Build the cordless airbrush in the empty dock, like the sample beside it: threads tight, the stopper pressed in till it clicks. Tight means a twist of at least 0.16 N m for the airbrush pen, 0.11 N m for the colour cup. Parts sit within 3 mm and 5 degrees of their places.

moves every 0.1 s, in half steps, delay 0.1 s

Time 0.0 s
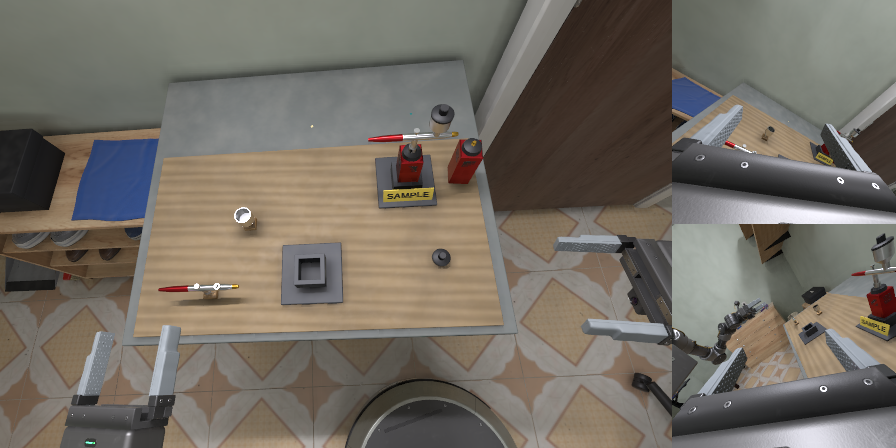C570 R567615268401507507509536593110e677631219 L432610252497507600593464505110e425635126

hold
B500500494
B500500479
L501500502 B500500461
R503500500 B500500450
B500500453
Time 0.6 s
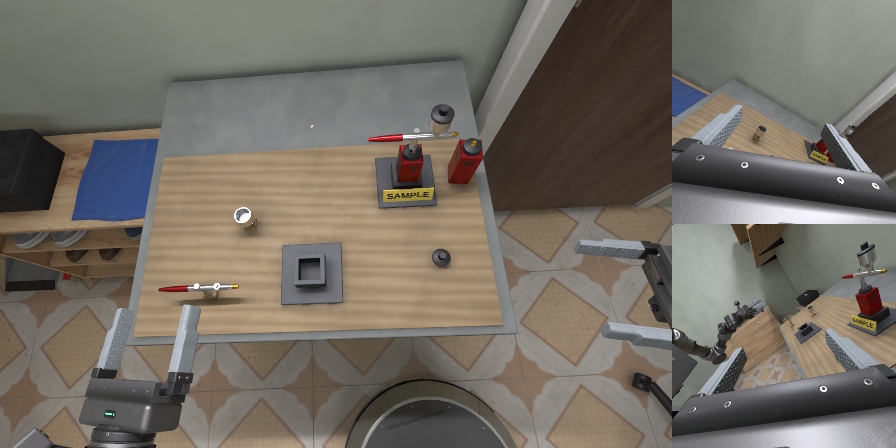C570 R577615266402507517518536591110e682631207 L441610263507507600593464496110e423635139

B500500466
B500500485
L496500498
hold
hold
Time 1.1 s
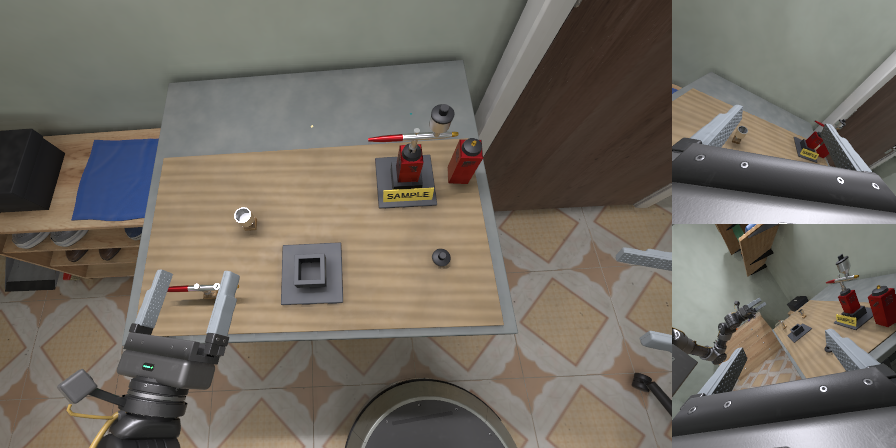C570 R584615264403507523524536590110e685631199 L448610269513507599593464490110e422635147

L502500499
hold
hold
hold
R493504521502500496468
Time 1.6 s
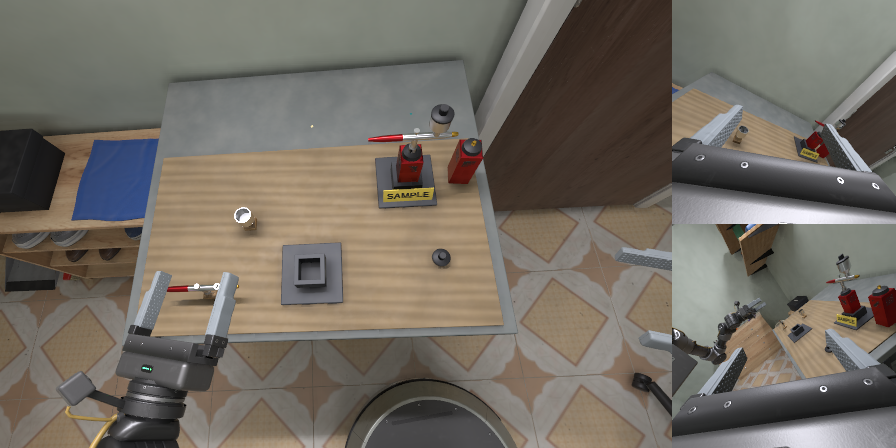C570 R584615264403507523523536590110e685631199 L448610269513507599593464490110e422635147

R487510545504498489500
R482516575507494479500
R477520594508492471500
R475520605511492466500
R476520607512490463500
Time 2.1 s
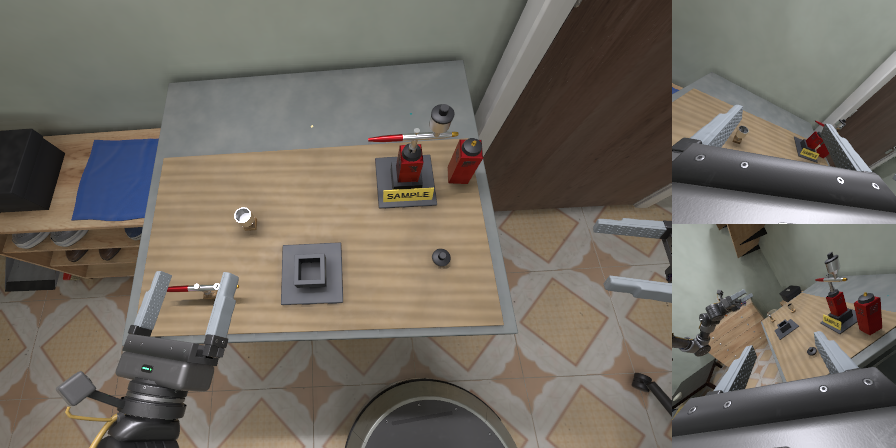C570 R579619283405523518524526593078e680626224 L448610269513507599593464491110e422635147

R478520606512488460500
R477522604511486459500
R475524605513484457500e436414623
R474524604512482460500e437396615
R472524605511482461500e431380607
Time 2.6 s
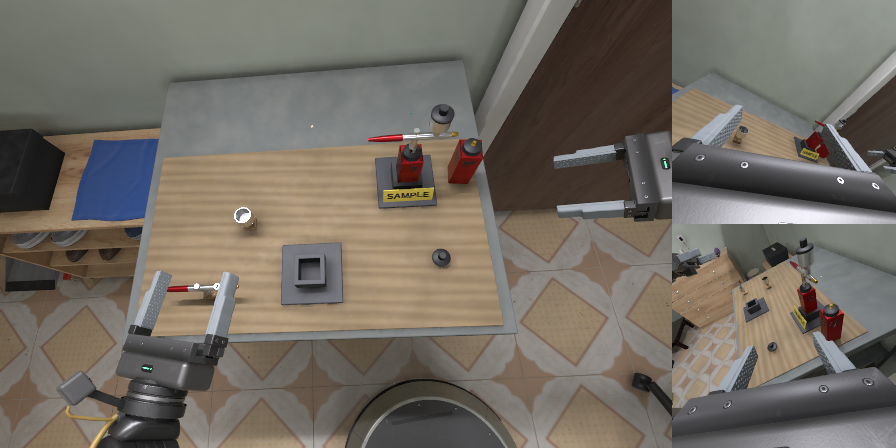C570 R574624308414551511518510598078e668612251 L448610269513507599593465491110e422635147

R472526600509484463500e417382595
R471528593508486468500e404398579
R472528578506488475500e401420559
R476522557505494486500e422450540
R481514537502498493500
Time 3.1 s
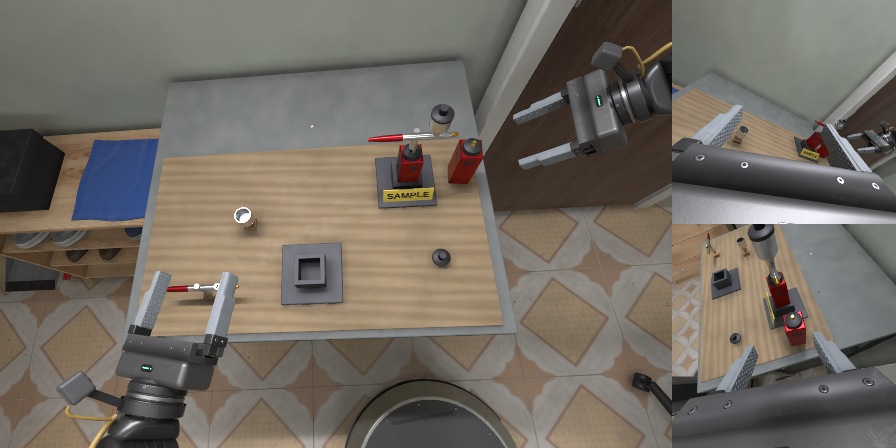C570 R566631332430571503506501600078e643583275 L448610269513507599593464491110e422635147

R491510517
hold
hold
hold
hold
R487514500
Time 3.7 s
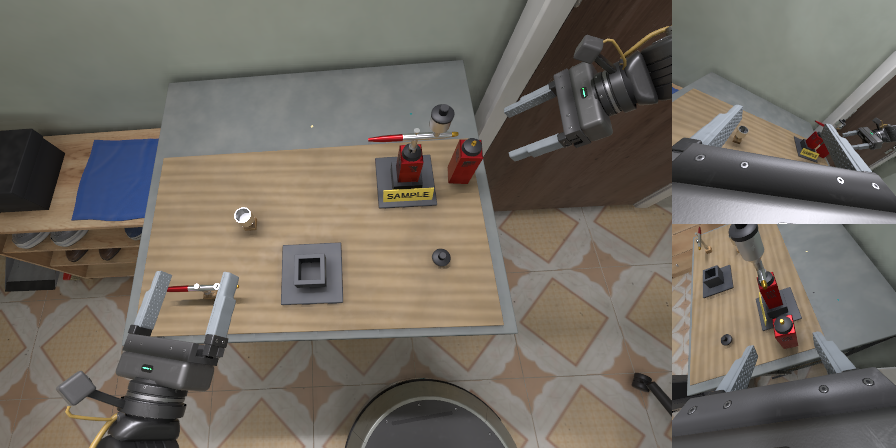C570 R565633334431572504506500600078e639582276 L448610269513507599593464490110e422635147

R477528500
R467542500
R463546501503500500500
R458550502
R457546503500500500482
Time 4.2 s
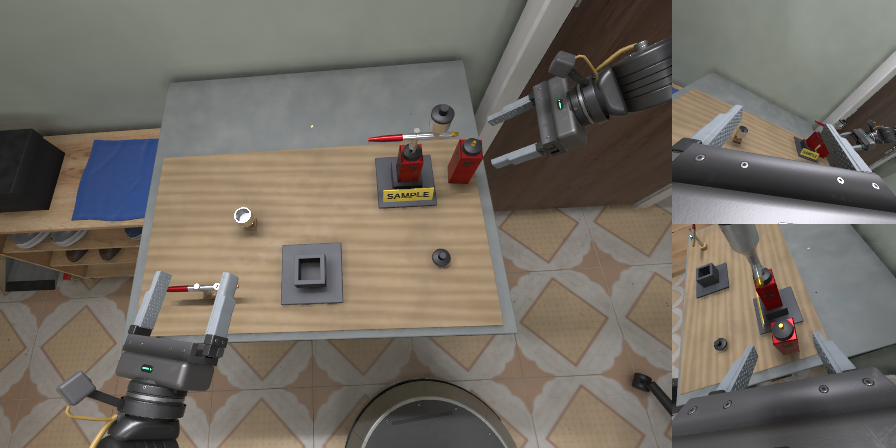C570 R558641335431572504505500600078e633587277 L448610269513507599593464490110e422635147

R457544500500500500500
R458542502
R468534502
R478522502
R490512500
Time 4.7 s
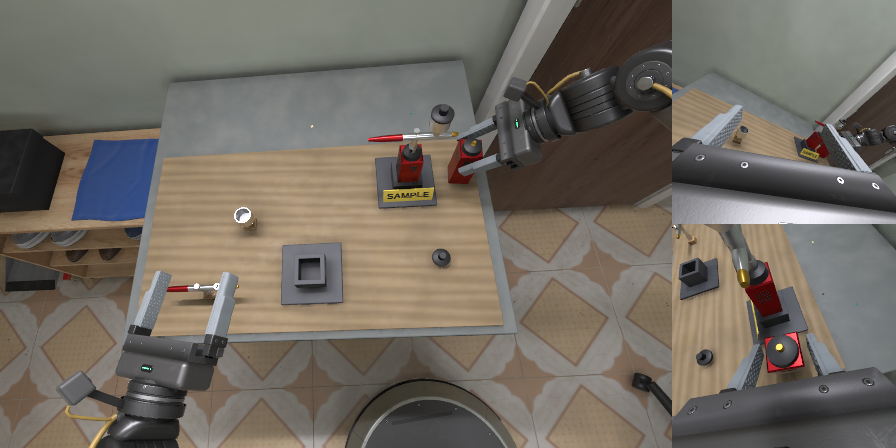C570 R549651335431572504505500600060e624590277 L448610269513507599593464490110e422635147

hold
R500500500
R500498500500500500460
R500500500500500500460
R500500500500500500460
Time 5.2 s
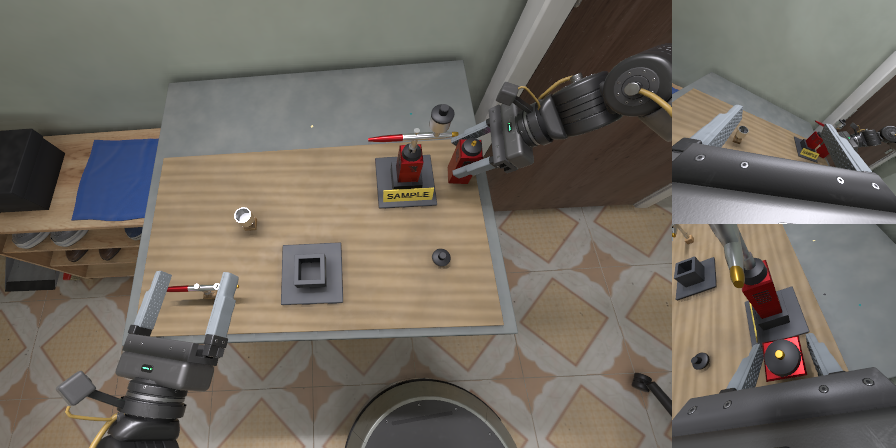C570 R547653335431572504505499600059e622591277 L448610269513507599593464490110e422635147

R500500500500500500460
R500500500500500500460
hold
hold
hold
R500482487
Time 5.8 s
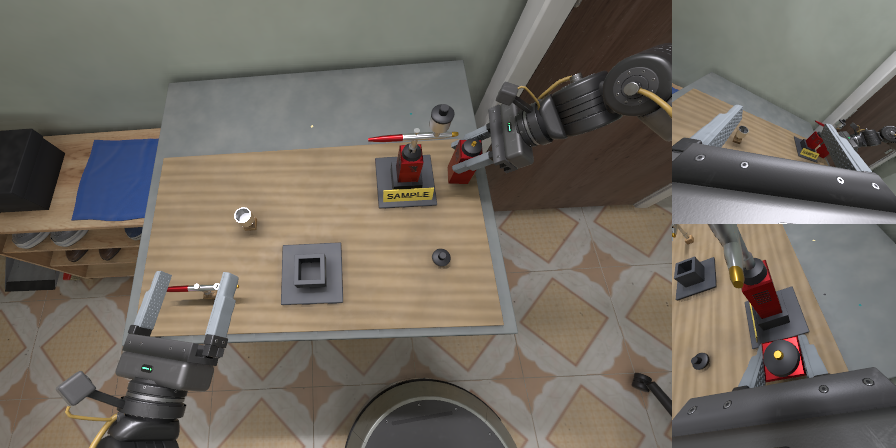C570 R547653335431572504505500600040e622591277 L448610269513507599593464490110e422635147

R500464470500498500500
R501450439
R497452411500496500500
R490458392
R477466389500496503500
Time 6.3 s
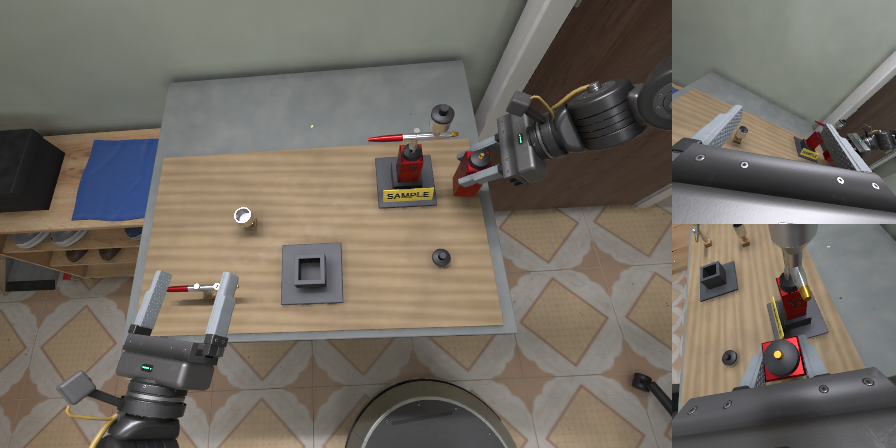C570 R546643319431572504504499600040e638595274 L448610269513507599593465490110e422635147

R460474389498496501500
R446478398498496501500
R426480411498496501500
R413484423500496500500
R401484440500496500500
